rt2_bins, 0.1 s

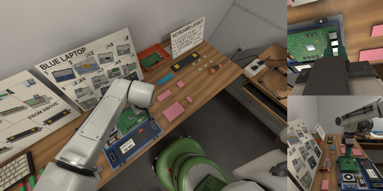R 593 95 54, 0 0 -100, 0 -100 0, 18. Base. Head -35 68. Camera 489 162 568, 31 -22 -93, -57 -82 0

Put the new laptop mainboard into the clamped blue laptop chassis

0 128 128 125 128 128 129 254 128 128 128 128 128
